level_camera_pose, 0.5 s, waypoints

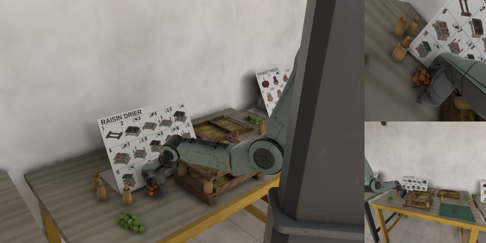R -92 766 1066, 9 99 5, -65 2 76, 22, tips 23 27 129, 23 84 131, 8 53 80, -13 49 73. Base. Camera 782, 0 41 91, 100 -1 0
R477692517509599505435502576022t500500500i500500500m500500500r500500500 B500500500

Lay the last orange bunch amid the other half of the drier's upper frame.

R485666521510599501449505586008t500503498i500496498m500501496r500502495
